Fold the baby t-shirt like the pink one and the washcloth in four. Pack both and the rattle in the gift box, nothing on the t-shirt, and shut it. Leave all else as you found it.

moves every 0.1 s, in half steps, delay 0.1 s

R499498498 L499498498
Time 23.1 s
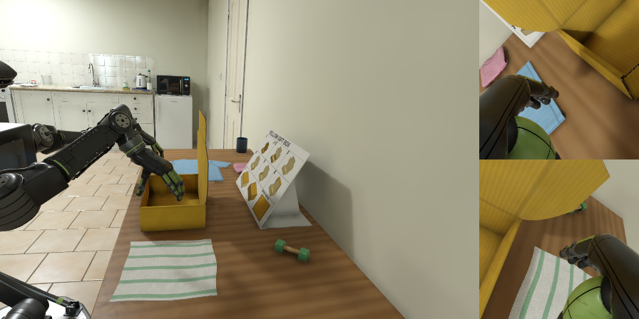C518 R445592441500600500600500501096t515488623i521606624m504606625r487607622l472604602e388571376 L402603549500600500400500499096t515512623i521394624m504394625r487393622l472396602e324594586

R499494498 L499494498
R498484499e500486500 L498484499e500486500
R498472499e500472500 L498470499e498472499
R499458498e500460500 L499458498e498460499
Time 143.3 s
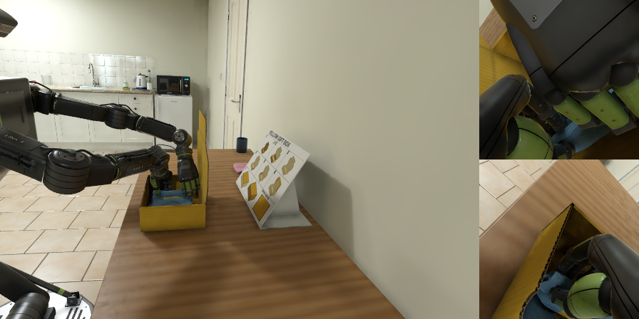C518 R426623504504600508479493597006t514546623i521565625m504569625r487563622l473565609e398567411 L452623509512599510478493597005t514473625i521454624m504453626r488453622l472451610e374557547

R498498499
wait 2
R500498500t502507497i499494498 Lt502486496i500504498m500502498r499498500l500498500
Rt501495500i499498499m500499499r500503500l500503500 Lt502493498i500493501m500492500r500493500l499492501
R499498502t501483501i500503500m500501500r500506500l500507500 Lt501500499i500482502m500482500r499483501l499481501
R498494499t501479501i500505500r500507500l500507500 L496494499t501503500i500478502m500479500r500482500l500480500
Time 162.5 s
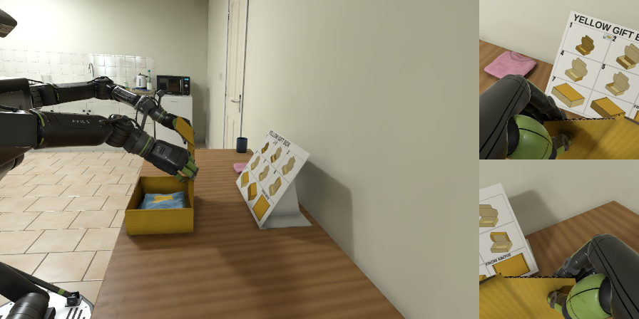C518 R465574446536567565587500451000t514540624i521552626m504557625r487563621l473551609e386532363 L450574537555567450433500426000t514462624i521450624m504446626r487441622l472450609e344532586

R472500525500532500500t504512496m500496498 L482500468499468502500t504489497
R473498528500530500500 L485496464498468499500
R473498530501528498500 L486500463498472499500i499508497m501506497e546496463
R473498530501526496500 L483500464501476498500m501504498r500499501
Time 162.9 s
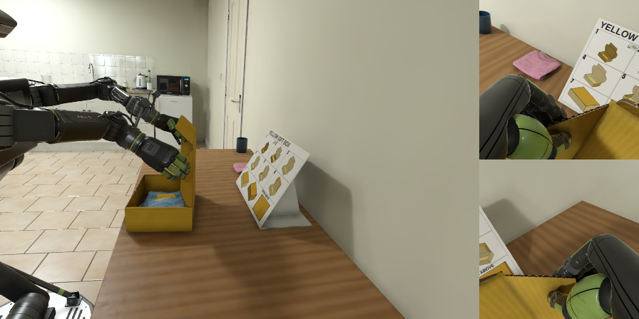C518 R460574448550567554573500432000t514541624i521552626m504557625r487563621l473551609e391532370 L447574533566567465453500412000t516460624i522447625m503447625r488446620l472450609e351533581

R471500529501522496500e526520547 L479500465501478496500
R466506523502518494500e521542535 L472508467500484494500t500490496i499508497m500501499e526530476
R461510520503512490500e516546525 L468512468501490490500e516544488
R458518515504508487500t503510497i499487495e510526517 L463520470501494488500e509550492
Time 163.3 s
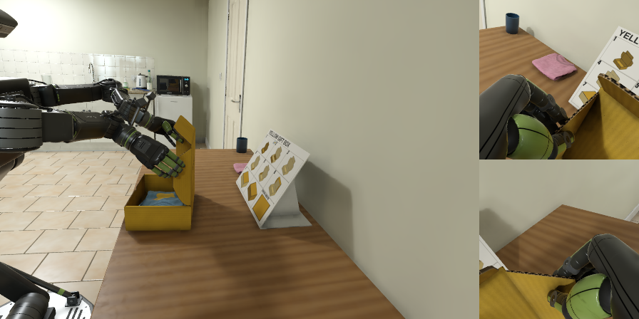C518 R455574452562565545560498420000t515541623i521553626m504557625r487561621l473551609e395535378 L443574528573564477469502405000t518461624i522444626m504449624r488445621l472450609e357535576

R455530510503504484500i499488495e502560513 L460530474502496486500e504556495
R453538505503502484500e496578505 L457536477502500486500t497492497i499512496r500501500e496564499
R454544501503500484500e491574502 L456542479503502484500e489568501
R454552499503500484500e487570500 L456550481503504484500e483572501
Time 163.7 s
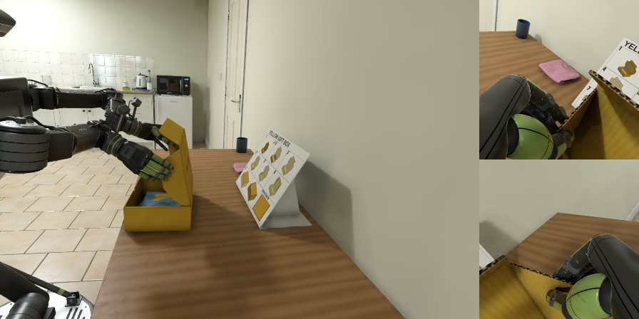C518 R446577453571555543556494417000t516541624i520554626m504556624r487561621l473551609e396546380 L435578525582555483475507403000t518460623i522442626m504448624r488445621l472450609e358545575

R459556497503498484500e484572499 L459552484503504484500e479572502
R465556498503496484500e480570498 L465550486503506484500e475568501
R466558501500494487500t498508496e478566498 L467552486504508487500t496493497m501503499r500501500e473564500
R470546504499496489500t496507497e479554500 L470544489503506490500e475554499
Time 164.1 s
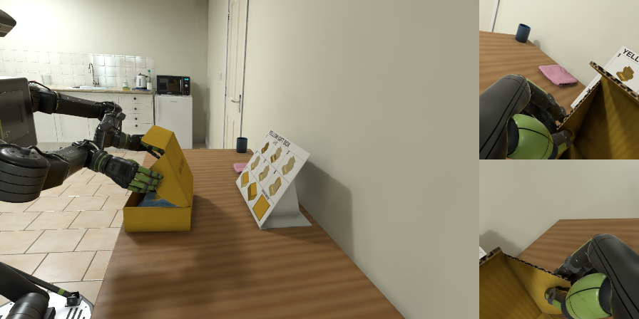C518 R439586452578544545554488417000t519543624i521556627m504557625r487561621l472551609e393560379 L427586523588544483476512404000t519459623i522441627m504448624r488446621l472450609e353560575

R476540505500496494500e483544501 L476540491504504495500t494493498i498515495m501502500e480544496
R483528508501496498500e489528503 L486528492502504499500e487528496
L495514494t500491497i499511496m500502499r500501500
R494514505 Lt502494498i500506498m500502500l501501500
